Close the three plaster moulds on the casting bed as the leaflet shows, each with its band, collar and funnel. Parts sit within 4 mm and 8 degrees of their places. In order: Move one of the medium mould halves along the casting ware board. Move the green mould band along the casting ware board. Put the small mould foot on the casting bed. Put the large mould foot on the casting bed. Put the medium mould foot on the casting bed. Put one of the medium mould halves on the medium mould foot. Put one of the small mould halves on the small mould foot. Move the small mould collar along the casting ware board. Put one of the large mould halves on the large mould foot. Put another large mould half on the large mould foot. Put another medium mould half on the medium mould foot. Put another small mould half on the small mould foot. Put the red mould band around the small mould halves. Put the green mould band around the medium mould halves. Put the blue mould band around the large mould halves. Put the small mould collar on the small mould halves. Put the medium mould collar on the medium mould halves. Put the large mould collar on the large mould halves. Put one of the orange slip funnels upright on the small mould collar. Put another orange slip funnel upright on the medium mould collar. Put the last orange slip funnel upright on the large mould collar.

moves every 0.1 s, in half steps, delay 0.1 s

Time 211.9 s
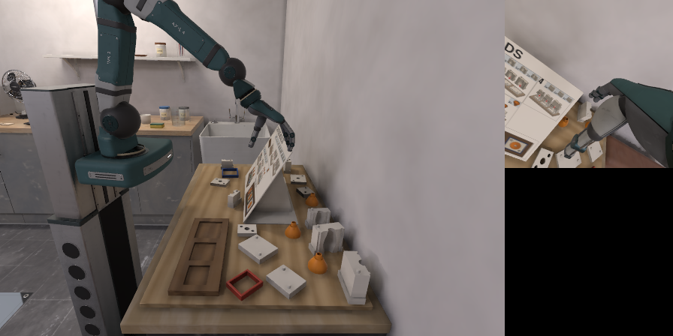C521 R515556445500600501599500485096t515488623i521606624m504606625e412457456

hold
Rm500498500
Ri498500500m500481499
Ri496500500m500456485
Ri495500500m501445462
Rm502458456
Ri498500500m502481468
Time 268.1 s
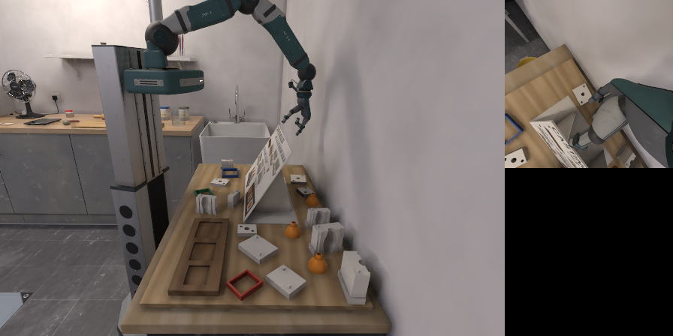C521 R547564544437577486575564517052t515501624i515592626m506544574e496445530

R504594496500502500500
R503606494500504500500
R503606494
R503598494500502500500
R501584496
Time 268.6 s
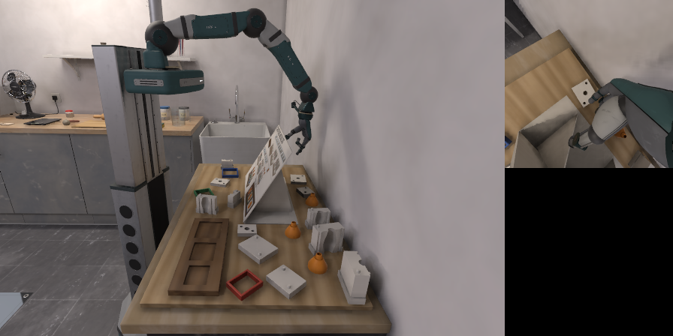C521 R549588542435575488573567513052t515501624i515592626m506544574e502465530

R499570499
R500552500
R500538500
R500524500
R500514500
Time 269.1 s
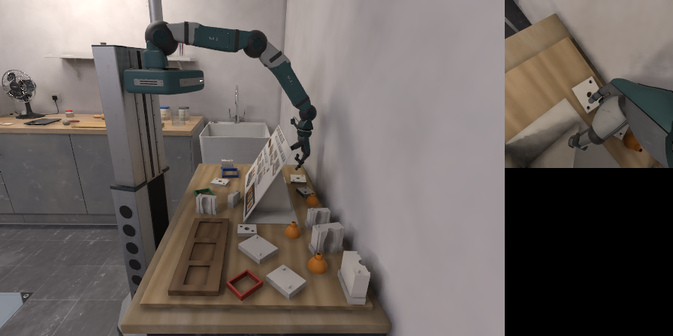C521 R549605542434575488573567513052t515501624i515592626m506544574e503482530

R500508500
hold
hold
hold
R501514499t501488499i500511499
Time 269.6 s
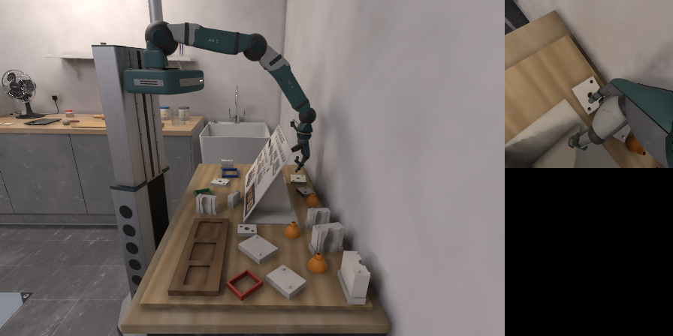C521 R549607542435575488574566513052t515501624i515592626m506544574e503484530

R503528500t501487499i500512499
R500532500i500511498
R500526500i500504499
R500520500t500499500
R500514500
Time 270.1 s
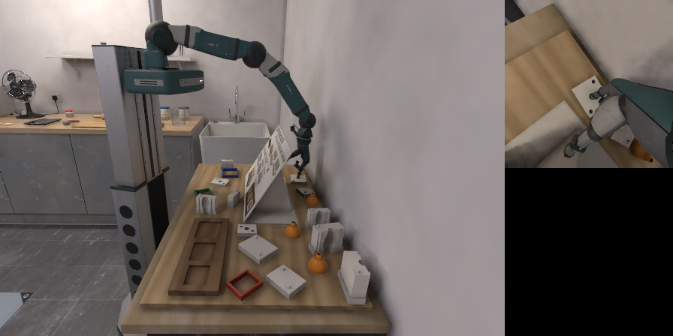C521 R549613542435575488574567513071t516488623i515605624m506544574e503490530

R500506500
hold
hold
R500500500500502500500
hold
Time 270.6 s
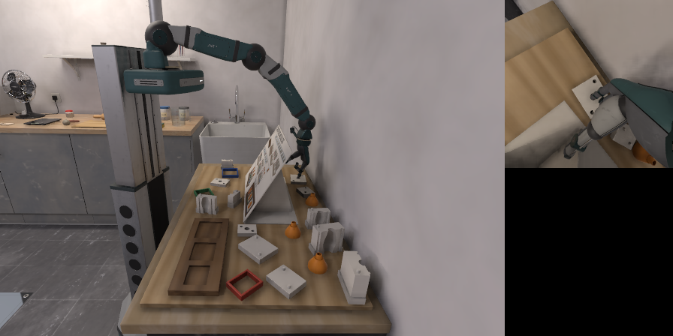C521 R549615542435575488574566513072t515488623i515606624m506544574e502492530

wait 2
R499502499
R500502500
R500502508500498500500
R501500518500496500500
R499500528500494500500
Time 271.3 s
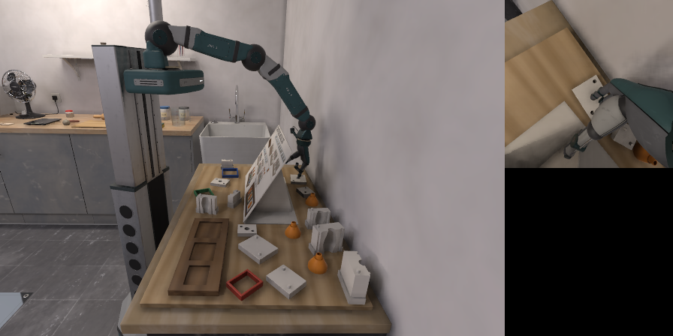C521 R549615542435575489574566513072t515488623i515606624m506544574e502493530

R501500538500492500500
R501500547500490500500
R500500552500488500500
R499500557500488500500i501500500
R500500558500488500500
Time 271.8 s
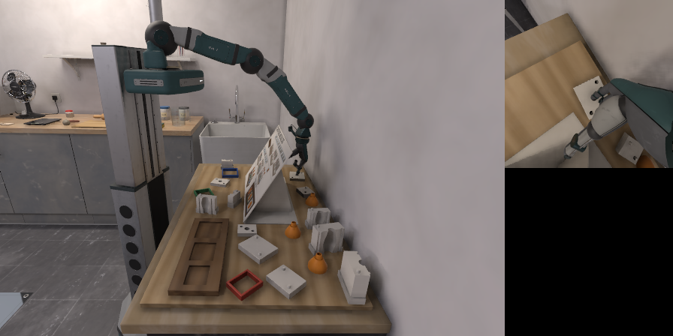C521 R549615553436575483572566519072t515488623i515605624m506544574e500496536

R502500557500490500500
R500500552500490500500i501501500
R494500542500492500500
R485500531500492500500
R471500516
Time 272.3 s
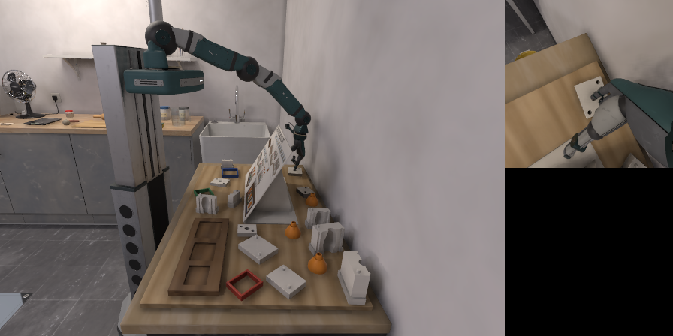C521 R549615567437575477570567525072t516488623i515606624m506544574e496504543

R459500503501496499500
R449500499500496500500
R443500499500494500500
R441500499i500499500
R441498496500496500500
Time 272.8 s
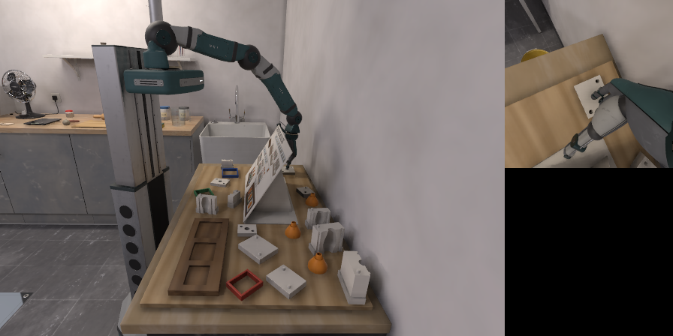C521 R538615569439575475569566529072t516488623i516606623m506544574e498491548

R441498496499494501500
R442498498499494501500
R441500499500494500500
R441500499500494500500i499499500
R441500499499494501500
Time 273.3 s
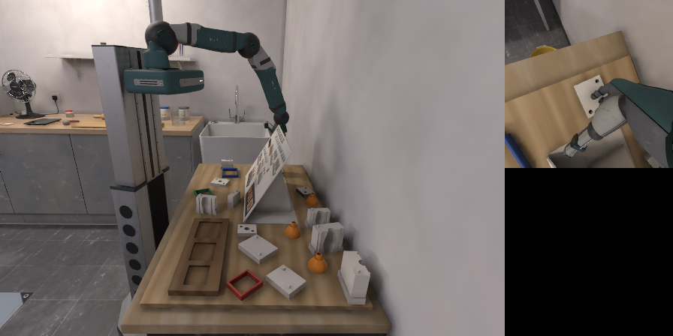C521 R523615568440575472568566532072t516488623i516606623m506544574e497480552

R442500498499494501500
R442500498500494500500i500498500
R442500498500492500500i501496501
R445498498500492500500i501495502
R448500498499494501500i501494502
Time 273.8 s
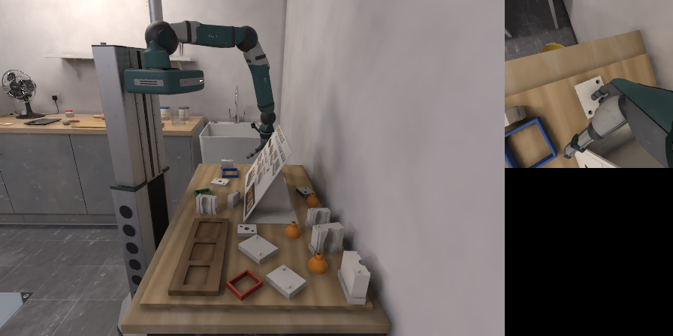C521 R508615568442575468566566536071t516488623i515604623m506544574e494474556

R456500498499494501500i500494502
R463500499500494500500i500494502
R472500499500496500500i500497501
R477500497500498500500i501500500
R483500497i501502499
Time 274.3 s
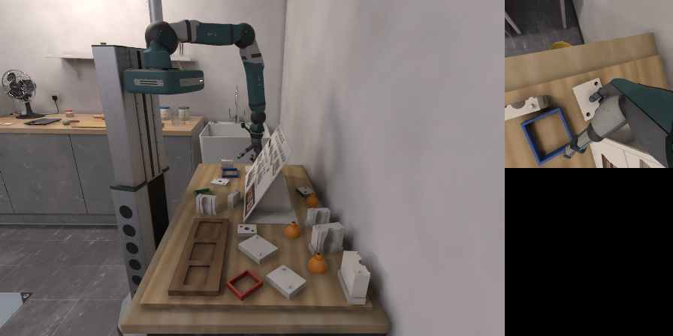C521 R497615568444575465564566539067t515488623i515597626m506544574e492471560

R489500500500498500500i500502499
hold
R497500500
Ri500499500
Ri501498501
Ri501497501
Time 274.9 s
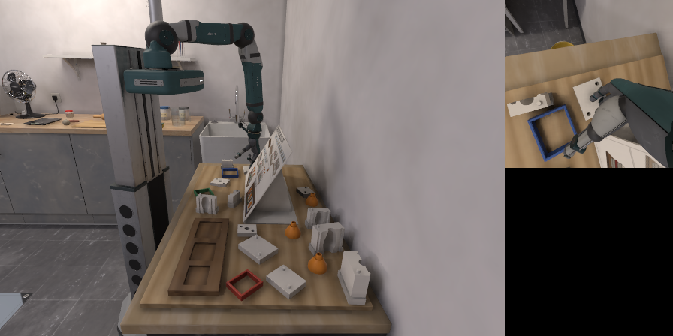C521 R494615568444575465563566540068t515488623i515599625m506544574e491471561

Ri501496501
Ri500496501
hold
R499496499i500502500
R501484499i500505499
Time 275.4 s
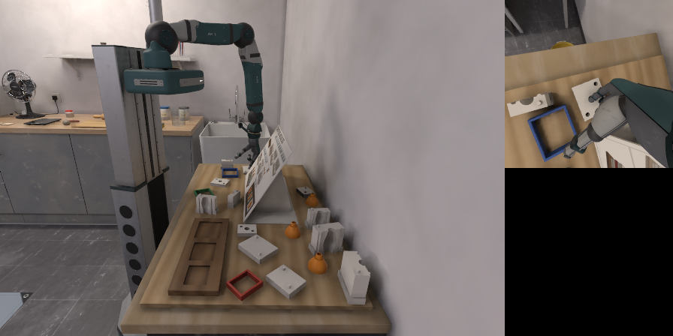C521 R494615568444575465563566540066t515488623i516595626m506544574e491471561

R504470499i500507498
R516464502500504500500i500507498
R528468503500510500500i500506499
R552478505500518500500
R571488507500524500500
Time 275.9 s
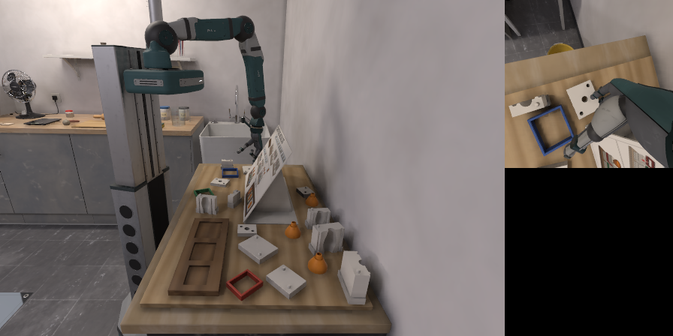C521 R498608568443575467565566537072t515488623i516606624m506544574e491465559

R590492510499528499500
R602492510500530497500
R606492509500530497500
R604492510500528497500
R593494510500526497500
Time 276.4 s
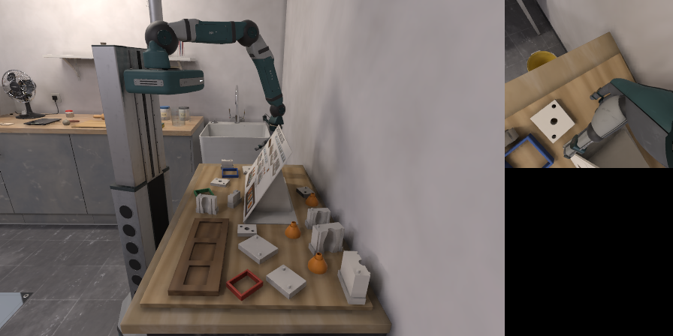C521 R523606571437576483574565518071t515488623i516604624m506544574e496469553

R579496507500522497500
R559504501500520497500
R544510494500520497500
R534508484500524497500
R530504474500528497500
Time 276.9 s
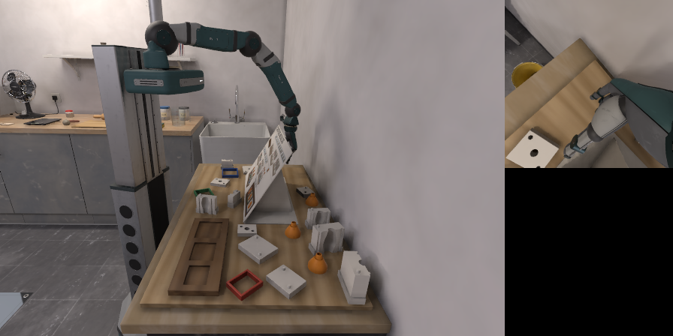C521 R540606571436577495577564503071t515488623i516604624m506544574e498480548

R529502467500532497500
R530502462500536497500
R530502462500536497500
R528502465499534499500
R523502466499528499500
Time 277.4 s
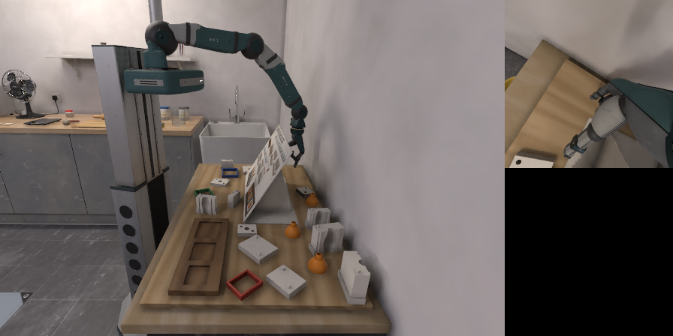C521 R548607563439578515575563479071t515488623i516604624m506544574e501482541

R518500461500524497500
R512498444500524497500
R509496422500524500500
R507494404500526500500
R508494395500528500500
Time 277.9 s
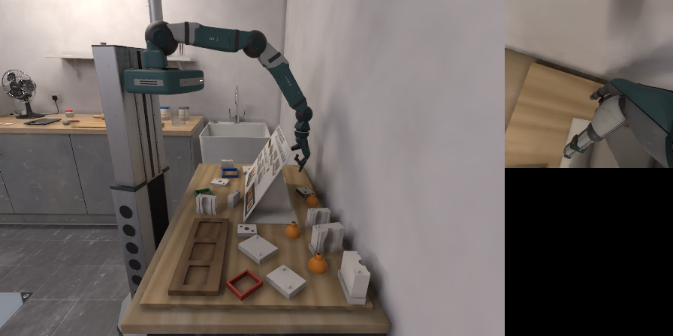C521 R552607549445579528569562462071t515488623i516604624m506544574e503481532

R508494398500528500500
R506496408500526500500
R506496422500522500500
R504498435500518500500
R504498452500512500500
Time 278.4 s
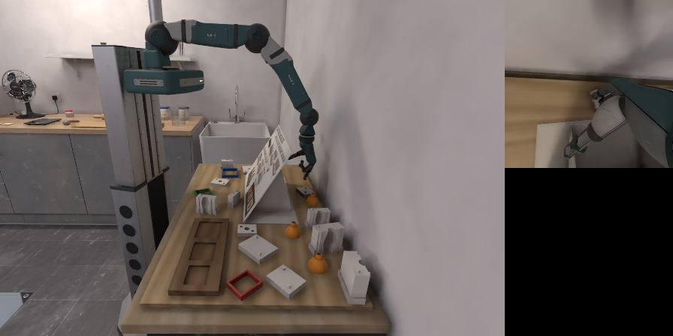C521 R554605525453579540558562447071t515488623i516604624m506544574e505477517

R502498465500508500500
R500498477500506500500
R500498486500504500500
hold
R500500497
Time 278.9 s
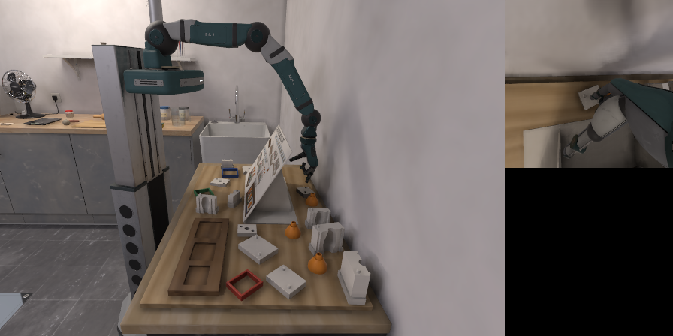C521 R555605518456579543555562443071t515488623i516604624m506544574e505477512

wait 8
R500502500
R501516501
R503528503
R503532503
R501526501
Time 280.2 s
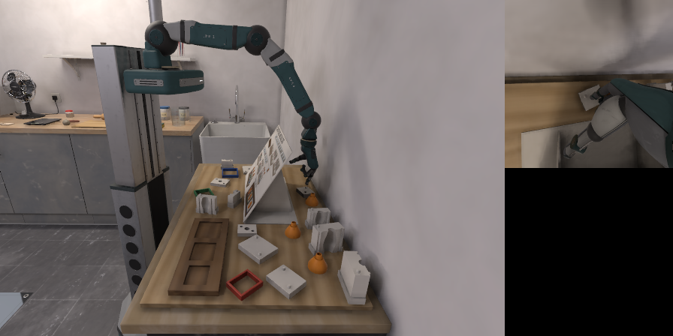C521 R555608518456579543555562443071t515488623i516604624m506544574e505480512

R500518500
R500512500
R500508500
hold
R497502500i500503499
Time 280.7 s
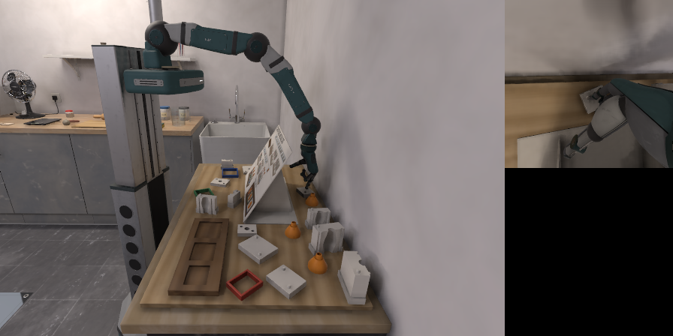C521 R556613518456579543555562443070t515488623i516603625m506544574e504485512

hold
Ri500504499
hold
R499504501i499504498
R497506503
R496506510500498503500i500505498
R495504518500496503500i500506498
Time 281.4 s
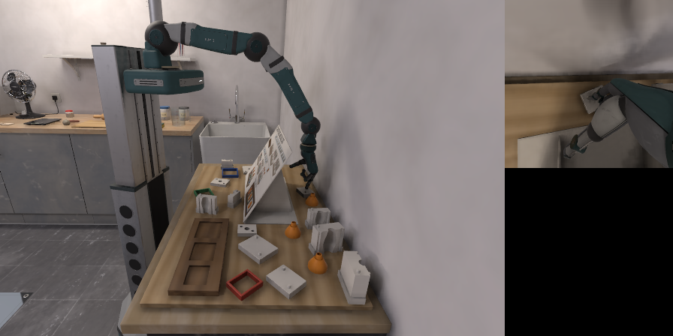C521 R555613518456579543555561443070t516488623i515603624m506544574e504485512

R494504531500494503500
R494506542500492503500
R493508551500488503500i504501500
R493508556500486503500i505499501
R490508559500486503500i507497502
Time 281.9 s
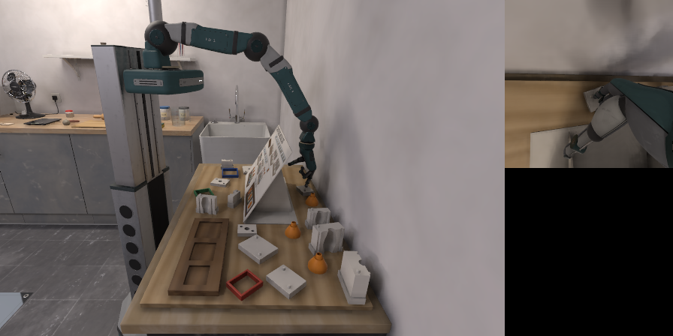C521 R555612526454579541558561446074t516488623i511610621m506544574e505484517

R490508562500486503500i507496503
R490508562500486503500i507495503
R490508562500486503500i506495503
R490508562500486503500i505495502
R490508562500486503500
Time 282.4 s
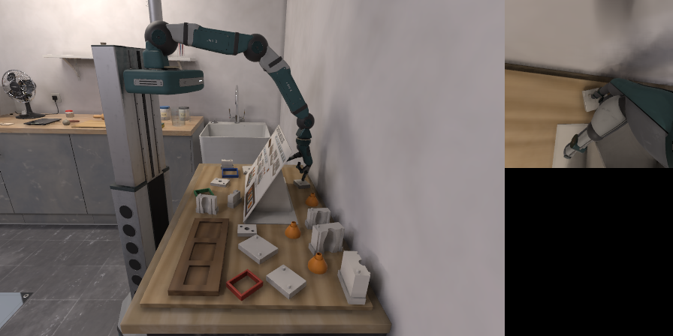C521 R554612541450579535564561453072t515488623i516607623m506544574e504485526

R492506561500486503500
R492506561500486503500
R493506562500486503500i502500500
R492506561500486503500i501501500
R492506561500488503500i501502500
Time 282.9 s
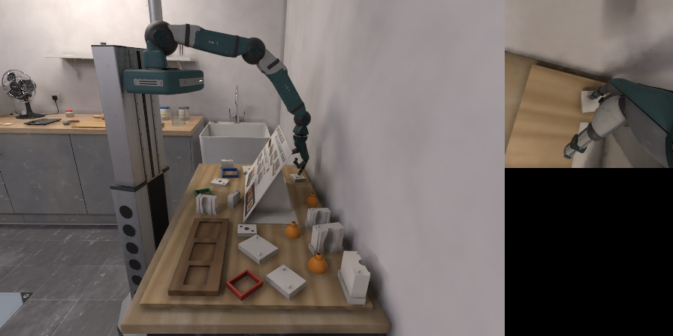C521 R552613557446579529568561460070t515488623i517603625m506544574e502487536

R492506561499488501500i501503499
R493506559499488501500
R495506555499488501500i502502499
R493504548499490501500i502504498
R494504539499490501500i502506498
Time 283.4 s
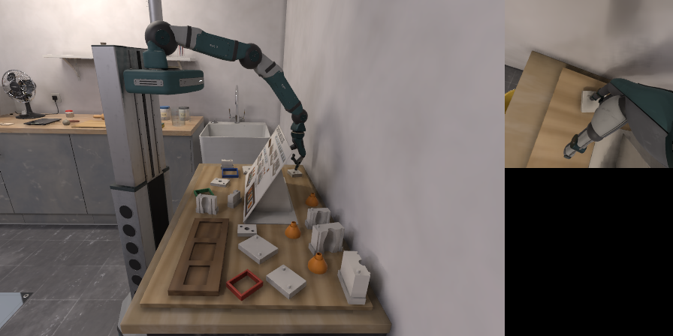C521 R551613571443579524572562467069t515488623i516601625m506544574e499492544

R495504530i502507497
R498504524500494500500i502507497
R497504520i502508497
R497504514i501508497
R496504507499498501500i501508497
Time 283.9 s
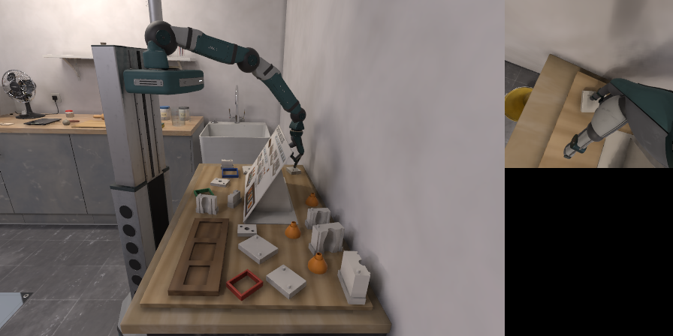C521 R550613579442579521574561471070t515488623i516603625m506544574e497495547

R497506503
Ri502507497
hold
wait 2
R499504499
R499490499i503508497
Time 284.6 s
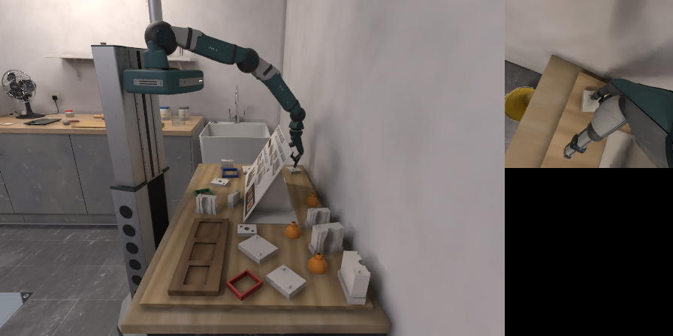C521 R550613580442579521574561471071t515488623i515605624m506544574e497495548

R499474499499498501500
R499466490499492501500i501504499
R498468477500488500500i499498501
R498476466500484500500i498496501
R498484463501480501500
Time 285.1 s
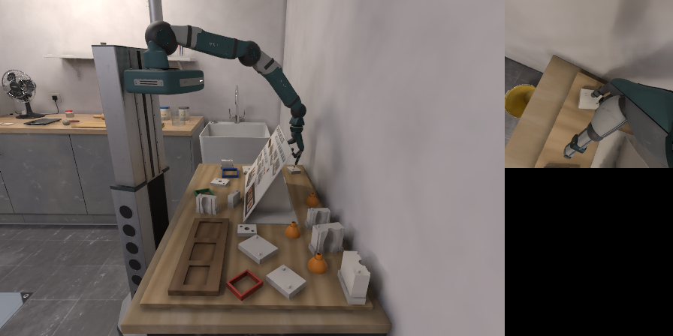C521 R550607577441579518575562475074t515488623i517610622m506544574e498487547

R496492467500482503500
R496498473500486500500
R499502482500490500500
R500502489500494500500
hold
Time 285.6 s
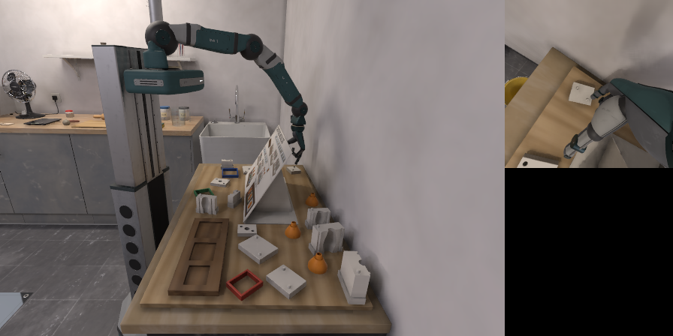C521 R549605569439579510577562486072t515488623i515606623m506544574e500483544

hold
hold
hold
R500516500
R503530500
R501534499
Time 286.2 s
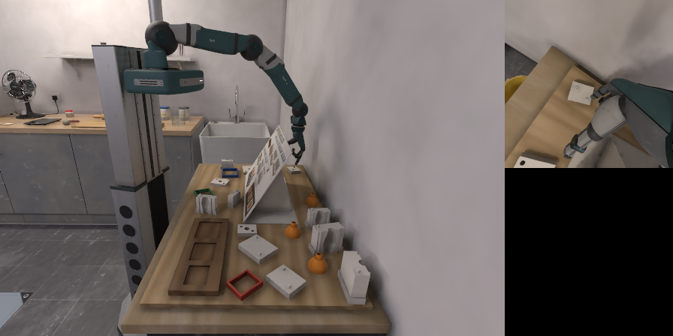C521 R549606569439578509577562486072t515488623i515606623m506544574e500484544

R500526500
R500518500
R500512500
R500506500
hold
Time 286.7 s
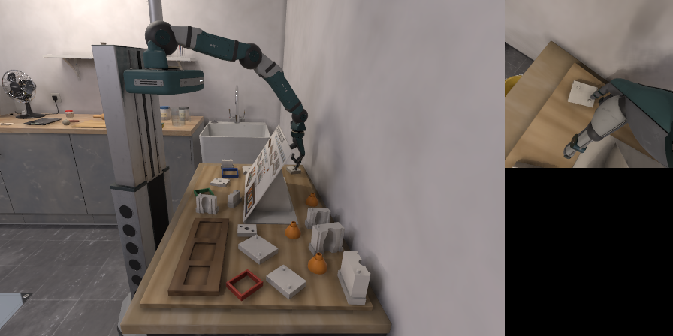C521 R550612569439578509577562486071t515488623i515605624m506544574e499491543

hold
hold
R499506499
hold
R490506498i501503499
R479506501500498503500
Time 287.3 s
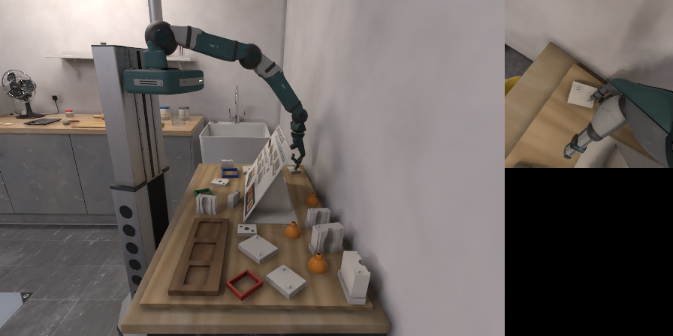C521 R550612569439579509578561487071t515488623i515604624m506544574e499492543

R466506502i501502499
R456506503499496504500i501498500
R446508505499494504500i501495502
R441506505499494504500i501494502
R439504503499494504500i500495502
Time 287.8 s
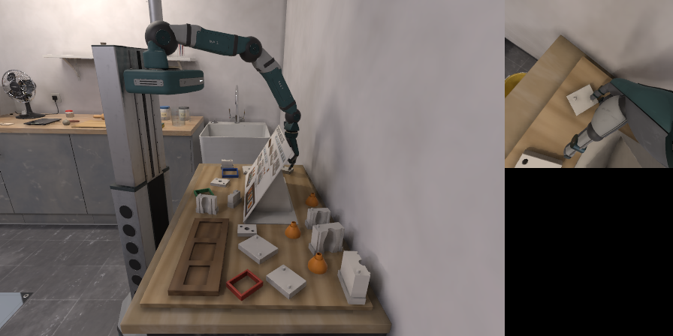C521 R541613570439579507578561489070t515488623i516602624m506544574e499485546

R441502505500494503500i500496501
R441502505499494501500i500496501
R443502505499494501500i500497501
R453500503i500498501
R462500504499496501500i500498500
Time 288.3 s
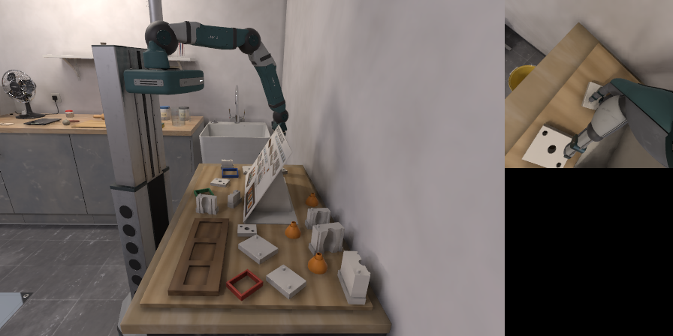C521 R526613571439579504579562493067t515488623i516597626m506544574e497477550

R470500501499496501500
R477500502499496501500
R483500503i499507499
R487500501500498500500i499509498
Ri500510498
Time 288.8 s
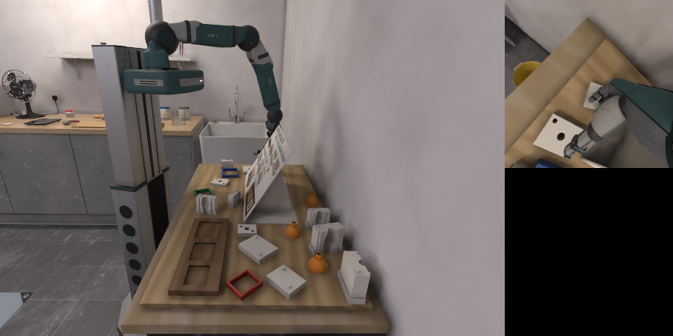C521 R520613572438578502578562495067t515488623i516597626m506544574e496474552

Ri500510497
Ri500510497
Ri500510496
Ri500510496
Ri500511495
R501502499
R501490499i500511495
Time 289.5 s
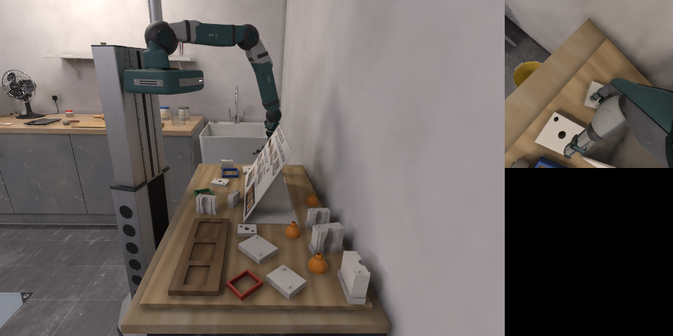C521 R519613572438579502579562496070t516488623i516602625m506544574e496473553

R501472499i500511495
R507450496499502504500i500504498
R511438495497504506500i500499501
R516438493497504508500i500497501
R519448493496502510500
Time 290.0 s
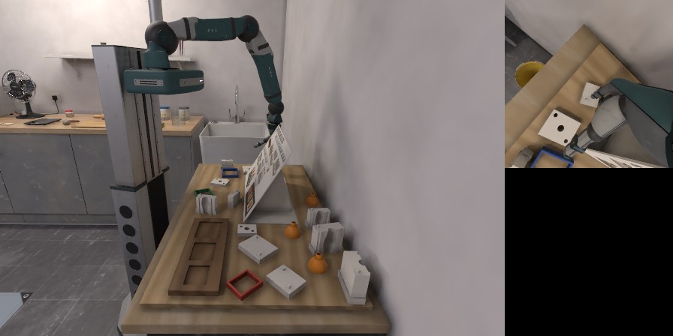C521 R520602571436577502577564493073t516488623i515607623m506544574e495465551

R523468492494502511500
R526492489496504513500
R530514485494506514500
R531528484493506515500
R527532488494506514500
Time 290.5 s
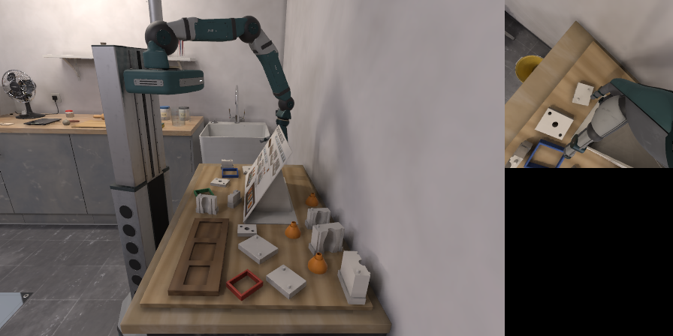C521 R527598568428570501569571487072t515488623i515606624m506544574e497466548

R519526490496504510500
R511518495497502506500
R506512497
hold
R501502499500500500500
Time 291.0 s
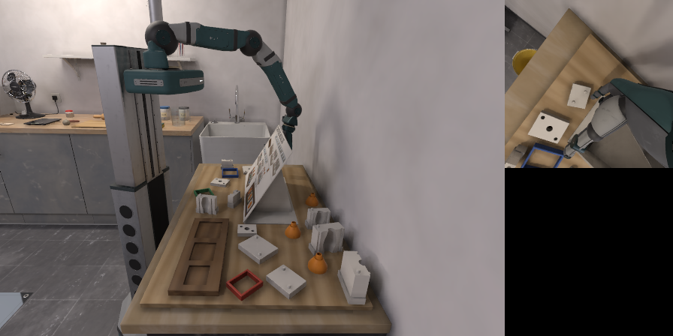C521 R531603566424564501563576484072t515488623i515606624m506544574e499479546

hold
hold
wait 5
R499516501
R499530501
R499534501
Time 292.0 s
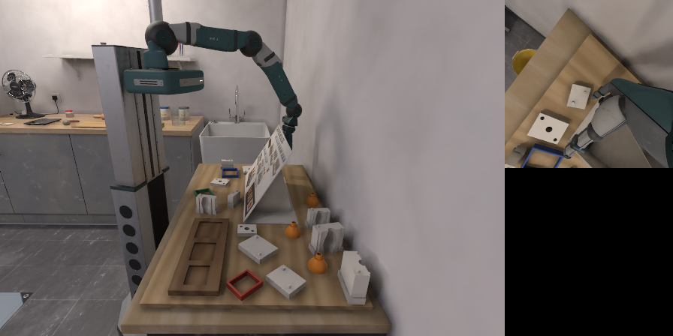C521 R531604566424564501563576484072t515488623i515606624m506544574e499480546

R500526500
R499518499
R499512499
R500506500
hold
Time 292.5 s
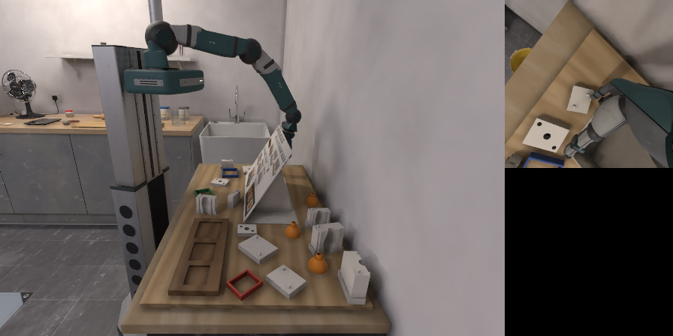C521 R531610566424565501563576484071t515488623i515605624m506544574e499487546

hold
Ri501502499
Ri502503499
R497504497
R499504499
R500506500i502504499
R496506507499498501500i502503499
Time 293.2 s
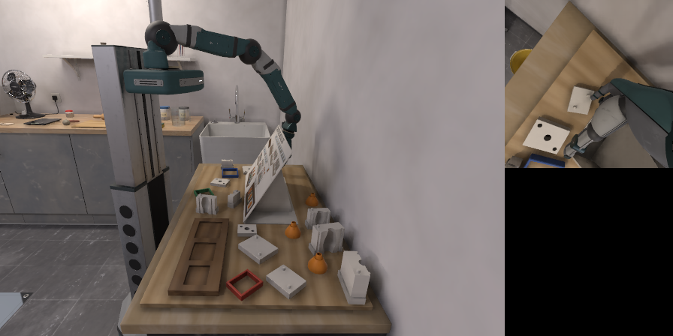C521 R531611567424565502564575483071t515488623i514604624m506544574e498487546

R491506514500494503500i503502499
R487504524500492503500i503501500
R485504528499490501500i504500501
R484504529500490500500i504499501
R485504525500492500500i503498501
